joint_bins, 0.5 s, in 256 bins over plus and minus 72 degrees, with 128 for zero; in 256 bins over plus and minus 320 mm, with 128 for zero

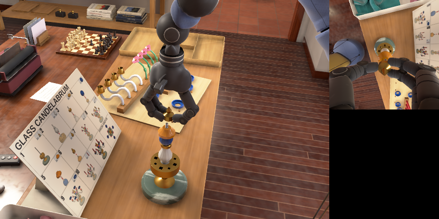R joints -17 136 20 123 -60 33 -158, 597 -421 284, 0 0 -100, 58 -81 0, 19, tips 0 -24 158, 15 17 160, -15 18 160. Torso joints 579. Base. Camera 961 223 861, -38 -71 -59, -89 46 3

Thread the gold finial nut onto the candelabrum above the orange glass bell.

127 128 128 128 129 127 128 7 128 128 128 128 128 128 128 128 128 128 128 128 128
